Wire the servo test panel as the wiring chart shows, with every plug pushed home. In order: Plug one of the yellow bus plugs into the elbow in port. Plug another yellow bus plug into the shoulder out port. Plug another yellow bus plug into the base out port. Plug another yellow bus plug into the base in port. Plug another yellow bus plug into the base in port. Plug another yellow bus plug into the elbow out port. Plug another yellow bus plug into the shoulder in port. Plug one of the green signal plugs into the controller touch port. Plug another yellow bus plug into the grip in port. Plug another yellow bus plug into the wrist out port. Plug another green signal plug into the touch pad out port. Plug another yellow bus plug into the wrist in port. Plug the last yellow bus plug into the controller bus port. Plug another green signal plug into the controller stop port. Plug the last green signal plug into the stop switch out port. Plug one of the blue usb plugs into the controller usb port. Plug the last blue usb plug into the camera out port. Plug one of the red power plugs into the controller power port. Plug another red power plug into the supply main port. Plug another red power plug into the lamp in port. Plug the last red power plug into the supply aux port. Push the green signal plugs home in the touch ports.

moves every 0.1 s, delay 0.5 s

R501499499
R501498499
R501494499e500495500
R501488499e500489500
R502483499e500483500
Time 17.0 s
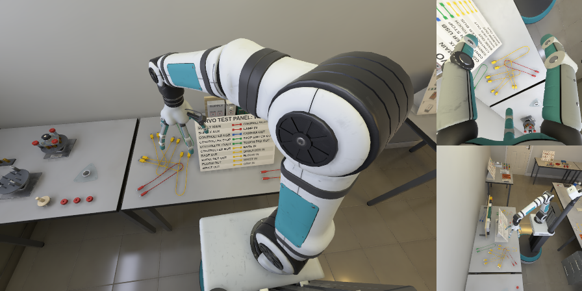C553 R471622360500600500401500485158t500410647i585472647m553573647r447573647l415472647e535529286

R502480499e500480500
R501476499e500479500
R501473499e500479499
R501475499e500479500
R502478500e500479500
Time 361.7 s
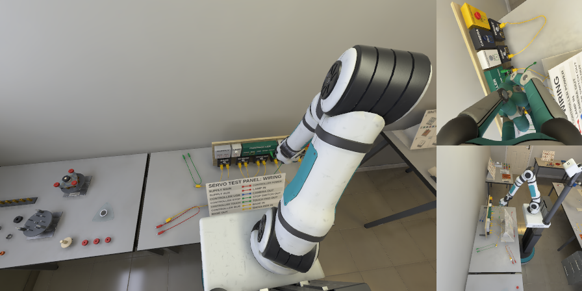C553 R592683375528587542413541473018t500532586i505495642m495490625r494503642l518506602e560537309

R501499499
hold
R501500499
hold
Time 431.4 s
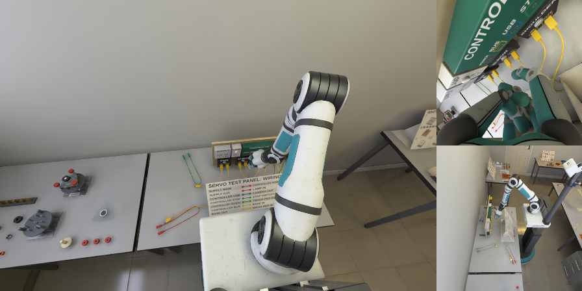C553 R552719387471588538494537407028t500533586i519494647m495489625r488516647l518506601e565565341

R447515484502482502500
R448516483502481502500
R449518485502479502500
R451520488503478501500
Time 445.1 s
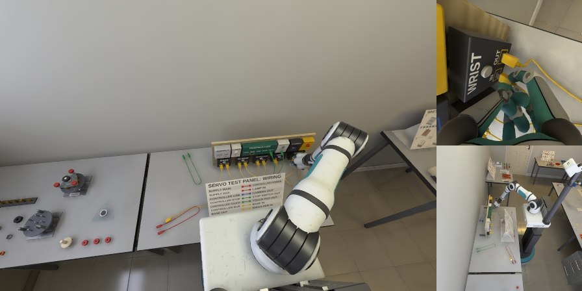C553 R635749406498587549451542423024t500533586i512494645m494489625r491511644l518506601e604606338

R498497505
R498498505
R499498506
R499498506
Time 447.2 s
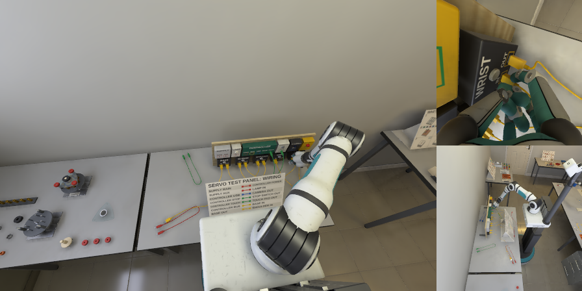C553 R634749409498587548451542423024t500533586i514496645m494489625r493513644l518506601e602606339

hold
hold
Ri510497500r494508500
hold
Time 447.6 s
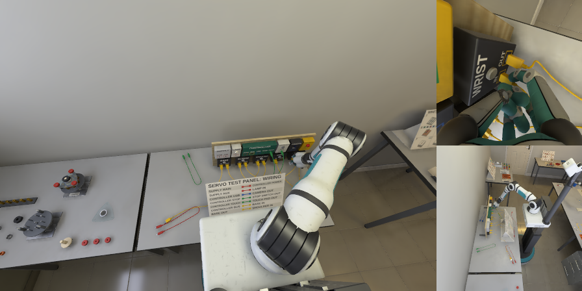C553 R634750408498587549451542423023t500533585i513494645m494489625r491510644l518506601e603606338

Rr494508500
Ri508498500r495507500
R500499499i506499501r499502501
Ri505500502r501499501
Ri502500504r502498501
Ri498501503r502498500
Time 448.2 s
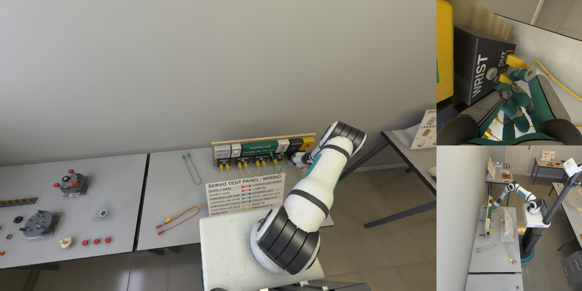C553 R634749408498587549451542423026t500532585i517492644m494489625r488514643l518506601e603606338

Ri494500502
Ri493499500
Ri493499499
Ri498500498
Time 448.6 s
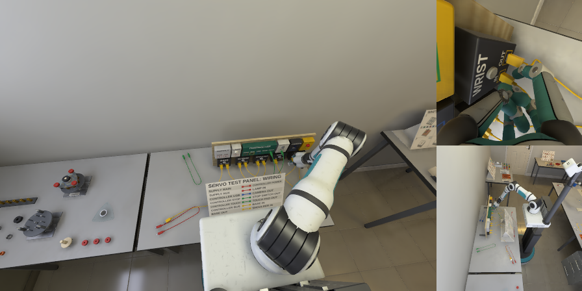C553 R634749408498587549451542423030t500533586i523492644m494489625r484519644l518506601e603606338

R499497498i502501500r501500502
R500491496501500502500i504502501
R501483495503500504500
R505475492503499504500r501499501
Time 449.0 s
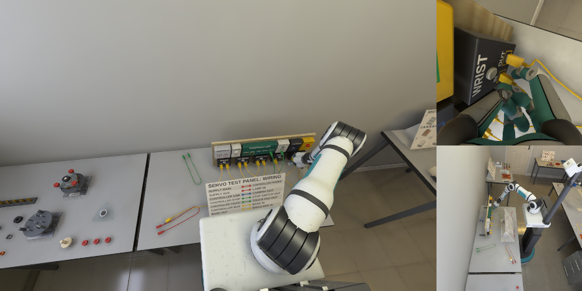C553 R634749408498587549451542423029t500533586i519492647m494489625r486517644l518506601e603606338

R510472491502499504500
R517486493501500502500
R521503496499501499500
R517510498
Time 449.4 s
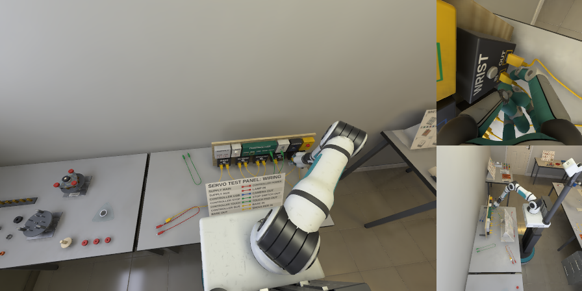C553 R634748407497587549451542424029t500533585i518493646m494489625r487517646l518506601e603605337

R511508499
R505504499
hold
hold
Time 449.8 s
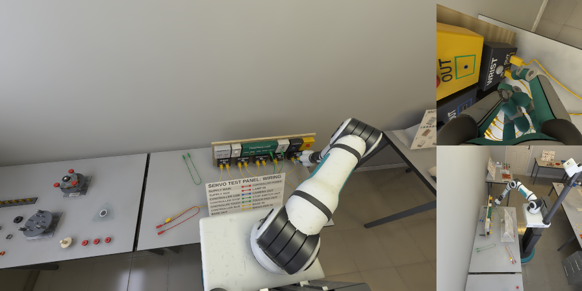C553 R639739405493585552449542425028t500533586i519494647m494489625r487516647l518506601e607599334

R499499498
hold
hold
hold
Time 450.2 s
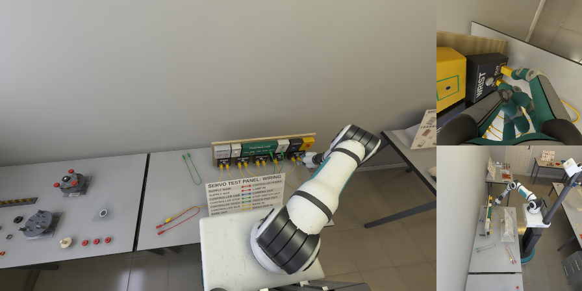C553 R644743405494586551449541424028t500532585i519494647m494489625r487516647l518506601e608604333

R499503500
R499507502
R499510502
R500510503
R499510502500499500500
R499508501
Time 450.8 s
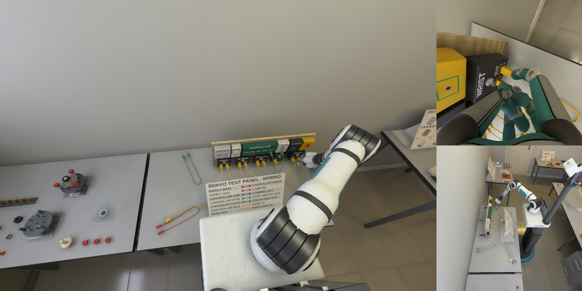C553 R645743405494586551449542424028t500533586i519494647m494489625r487516647l518506601e609604333

R500505500
hold
hold
R499498499
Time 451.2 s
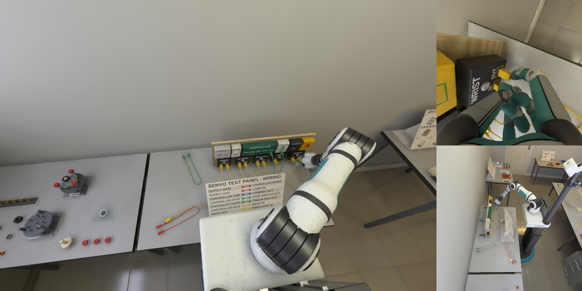C553 R645747406494586551449541424028t500533585i519494647m494489625r487516647l518506601e608609333

hold
hold
hold
hold
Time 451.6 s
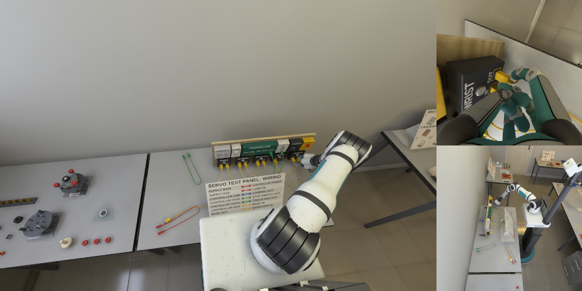C553 R645750406493586551450541424028t500532586i519494647m494489625r487516647l518506601e609612334

hold
hold
R499499499
R499499499500501499500
hold
R499499500
hold
R499499499
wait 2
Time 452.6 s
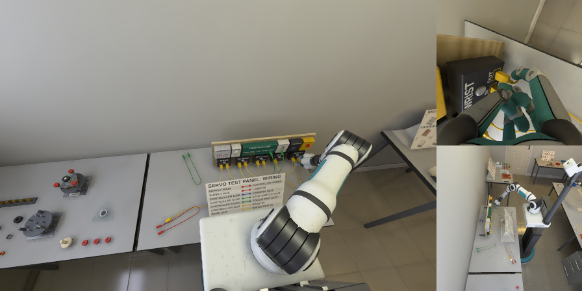C553 R645750407495586551449542424028t500532586i519494647m494489625r488516647l518506601e608612334

Ri490503500r506492500
Ri484505493r511486493
Ri483506492r511485491
Ri482506489r511485489
Ri482507486r512484486
hold
Ri483508486
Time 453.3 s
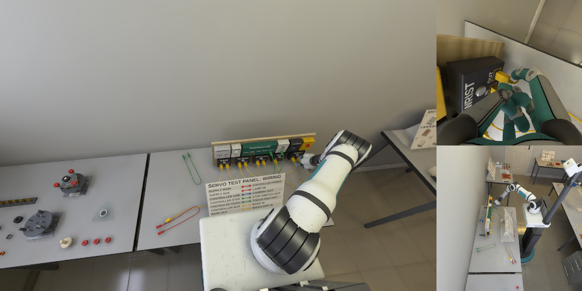C553 R645750407495586551449542424027t500533586i518494647m494489625r488515647l518506601e608612334

hold
hold
R499497503
R499496505
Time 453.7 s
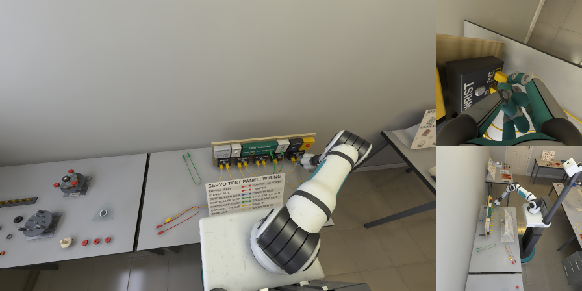C553 R645750406495586551449541424021t500532585i508496644m494489625r493507645l518506601e608612334

R499496506
R498496507
R498497508
R499497508
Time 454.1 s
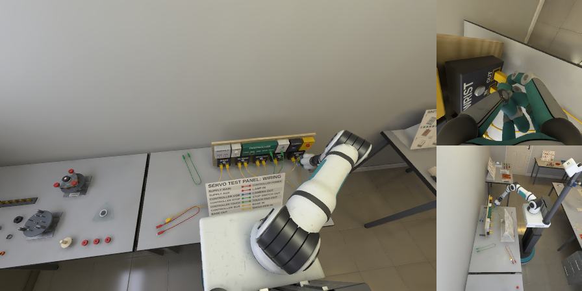C553 R645750406495586551449541424021t500533586i508495644m494489625r493507645l518506601e608612334

R499497508
R499497509
R499497510
R499497510
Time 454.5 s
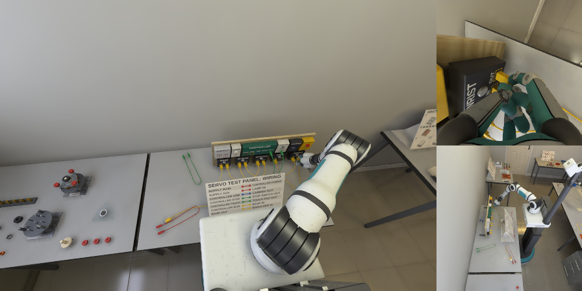C553 R644750408494586550449541424021t500532585i510498644m494489625r495509645l518506601e608612335

hold
hold
hold
hold
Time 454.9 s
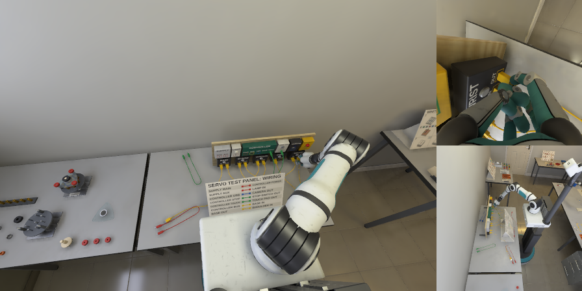C553 R644749409494586550449541424023t500533586i512500645m494489625r496512645l518506601e607612336

hold
R499499504
R500499500
R500499498
R500499497
hold
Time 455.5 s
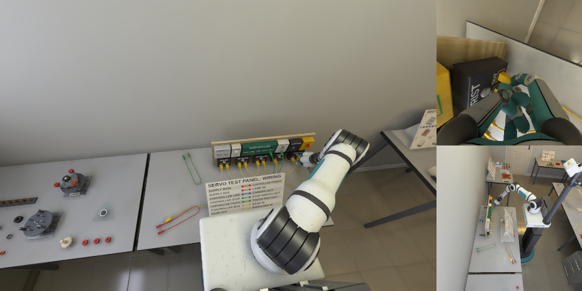C553 R644749409494586550449541424023t500532585i513502645m494489625r497513645l518506601e607612336

hold
hold
hold
R500497500501500500500
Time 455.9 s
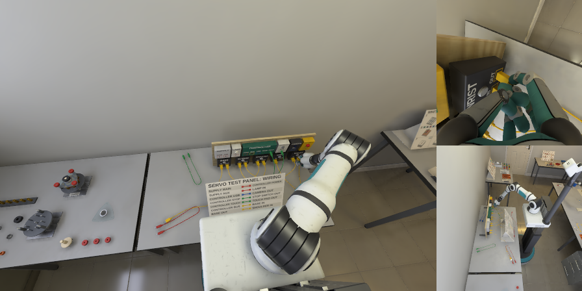C553 R644750407495586550449541424021t500533586i510498644m494489625r495509645l518506601e608612334

hold
hold
Ri499501497r502498496
Ri510497500r494508500
hold
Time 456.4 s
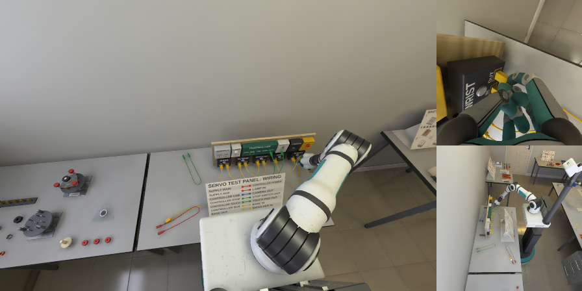C553 R644750407494586551450541424021t500532585i509496644m494489625r493508645l518506601e608612334

Ri510497500r494508500
Ri508497501r494508501
Ri504499502r498504502
Ri501500503r500501502
Ri499501503r502499502
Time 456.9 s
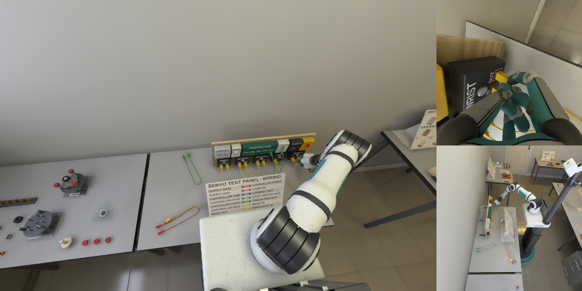C553 R645750407494586551450542424023t500533586i512495642m494489625r492510643l518506601e608611334

hold
hold
hold
hold
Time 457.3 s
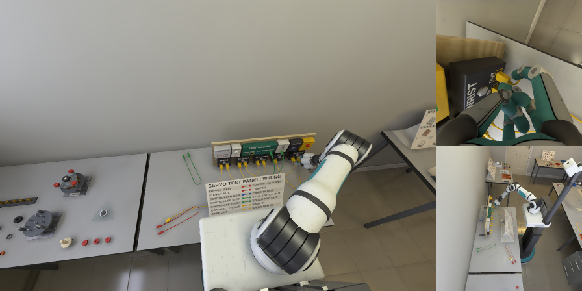C553 R645750407494586551449542424029t500532585i521492644m494489625r486518645l518506601e608611334

R499490497
R499481495
R497474494498506500500
R493471492497513501500
R487470491496520502500
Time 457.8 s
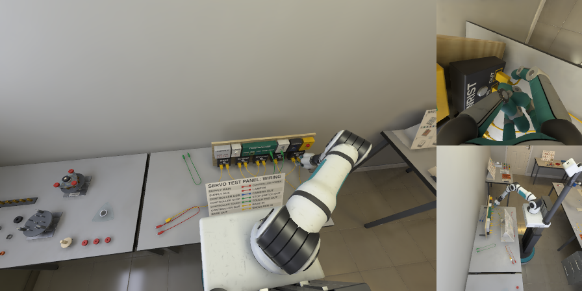C553 R645750407494586551449542424028t500533586i520493647m494489625r487517647l518506601e608611334

R481472489494524503500
R477474487494526503500
R475476486494528503500
R473477489495528502500
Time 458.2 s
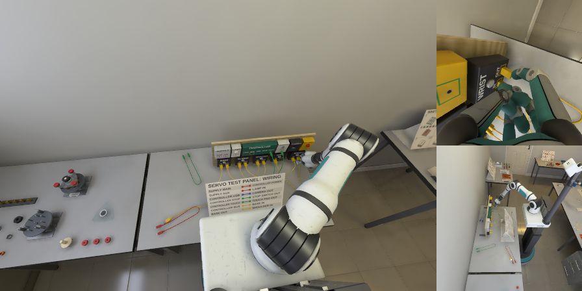C553 R644742405498587550445540427028t500532585i520493647m494489625r488517647l518506601e607604334

R472476492496526501500
R467475493497527500500
R463474493497531499500
R458477490498533499500
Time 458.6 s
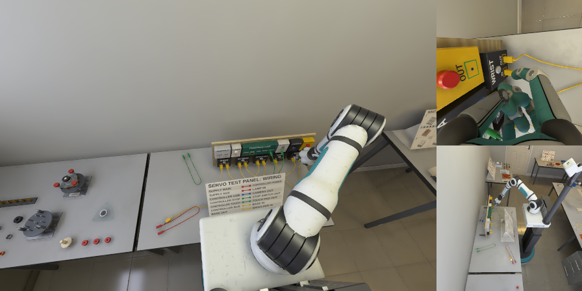C553 R637730400511590542420533450028t500533586i520493647m494489625r488517647l518506601e600586335

R455483486498533499500
R454490484497532499500
R452496483497531499500
R450500483497530499500
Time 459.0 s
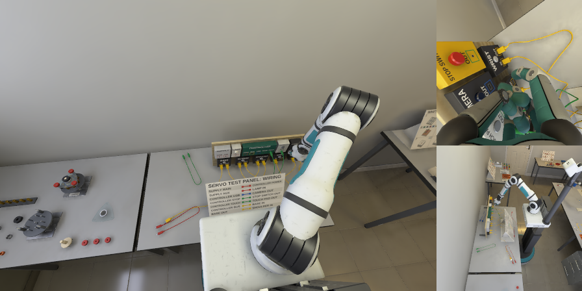C553 R625719397524592529406530485028t500532585i520493647m494489625r488517647l518506601e587573337

R450502483498530498500
R450504483498530498500
R450505482498529497500
R451507480498529497500
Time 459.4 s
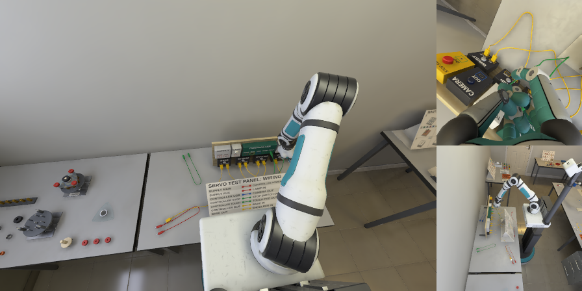C553 R606713391536593511410531531028t500533586i520493647m494489625r488517647l518506601e571564339

R451508478497528497500
R451509477497527496500
R451509477497527495500
R450510478497527495500
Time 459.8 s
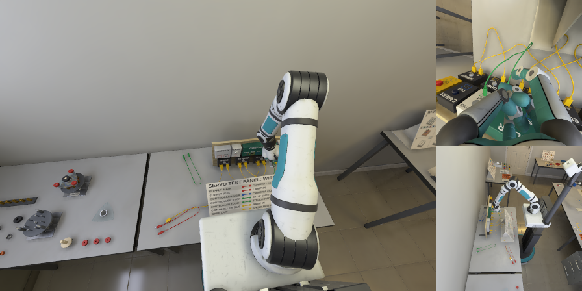C553 R584714383540591491434535566028t500532586i520493647m494489625r488517647l518506601e556565343

R450509479497526495500
R449509479497525495500
R449510479497524495500
R448511480497522496500
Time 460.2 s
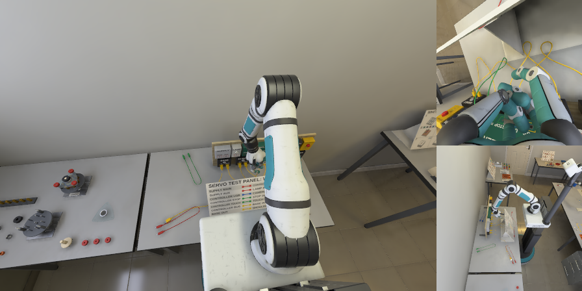C553 R563717373538588471469542585028t500533585i520493647m494489625r488517647l518506601e544569346

R448512479497520496500
R448514478497519496500
R448514479498518497500
R447513481499516498500
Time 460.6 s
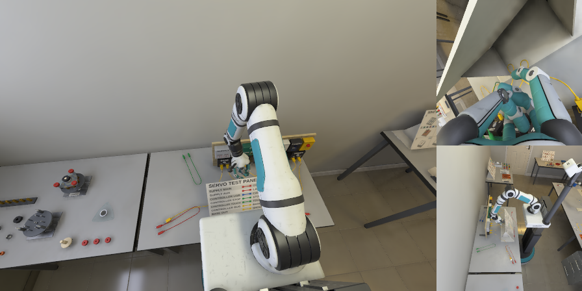C553 R540720363532583454507546588028t500533586i520493647m494489625r488517647l518506601e532575348

R446512482500515499500
R445510483501514501500
R444507484502513502500
R446506481502513503500
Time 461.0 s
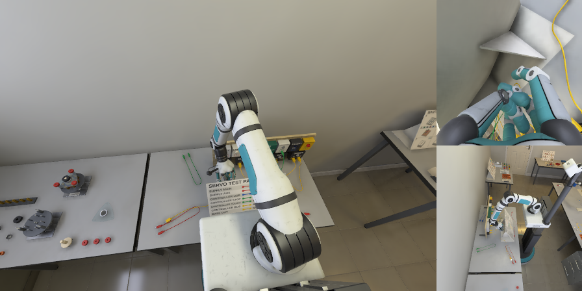C553 R517726353523579443536548580028t500533585i520493647m494489625r488517647l518506601e520583348

R449506476501515503500
R457507469499519502500
R467508463497524502500
R469507465497528502500
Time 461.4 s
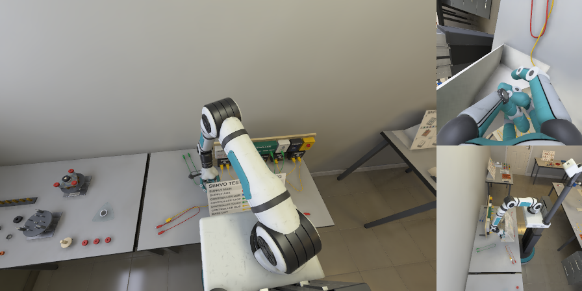C553 R493730345512578439553547571028t500533586i520493647m494489625r488517647l518506601e508588345

R466505471499529502500
R464505476501528501500
R464505479502527500500
R465506481503526500500
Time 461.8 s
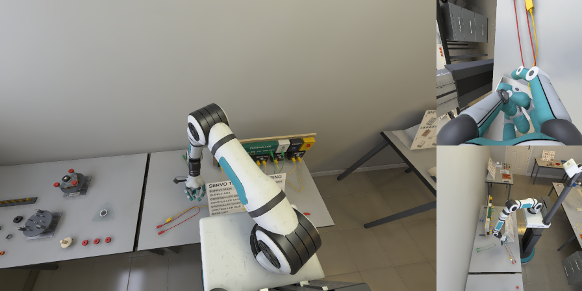C553 R471733333495578438568548555028t500532585i520493647m494489625r488517647l518506601e499590340

R467508483503526499500
R470510484504525498500
R472512484505523497500
R475515486505521496500
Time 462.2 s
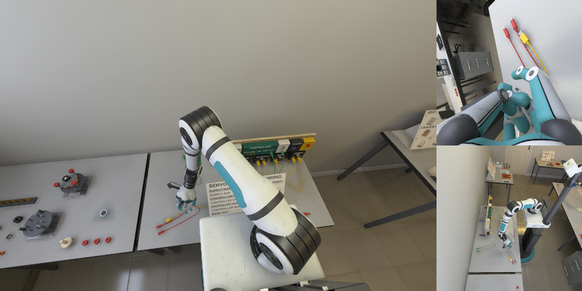C553 R455735321469577444584549522028t500533586i520493647m494489625r488517647l518506601e493589336

R479518488505519495500
R486520492505516495500
R493520495504512496500
R498514498502507498500
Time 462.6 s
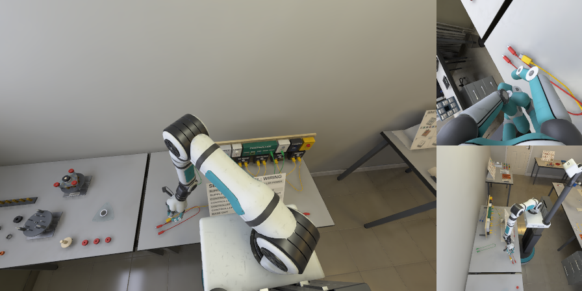C553 R440739314454581463588546492028t500532585i520493647m494489625r488517647l518506601e485588327

R500505499
hold
hold
hold
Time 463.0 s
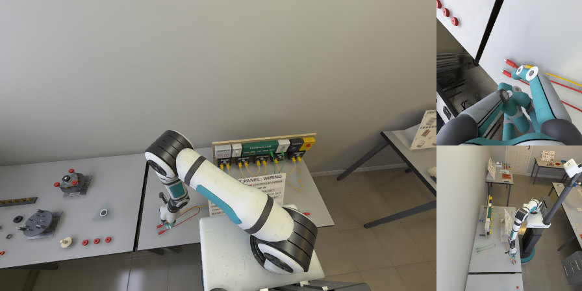C553 R432747310453586480587541471028t500533586i520493647m494489625r488517647l518506601e475591316

hold
hold
R501499500
R502499500
hold
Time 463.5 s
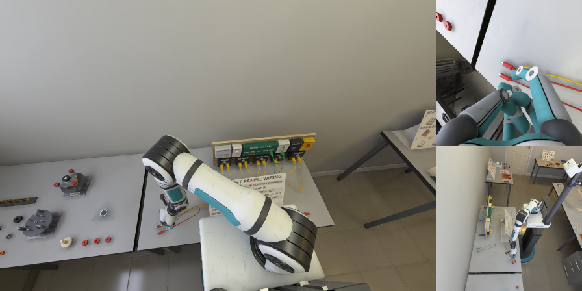C553 R431750310453587483586540468028t500532585i520493647m494489625r488517647l518506601e473594314

hold
R496506499500499500500
R490513499500497500500
R488519498500497500500
R489522498501498500500
R494520498
R499514499500499500500
